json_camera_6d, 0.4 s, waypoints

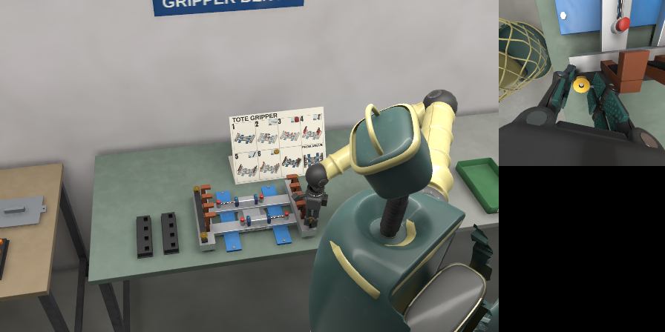R 241 203 1944, -1 73 69, 20 -67 71, 33. Base. Camera 1568, 2 -73 -68
{"arm": {"position": [0.241, 0.203, 1.944], "rotation": [-0.979, -0.145, 0.142, 0.203, -0.670, 0.714], "gripper": 0.033}, "base": [0.000, 0.000, 0.000]}

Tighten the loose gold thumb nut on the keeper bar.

{"arm": {"position": [0.241, 0.203, 1.944], "rotation": [-0.991, -0.099, 0.089, 0.133, -0.678, 0.723], "gripper": 0.015}, "base": [0.000, 0.000, 0.000]}
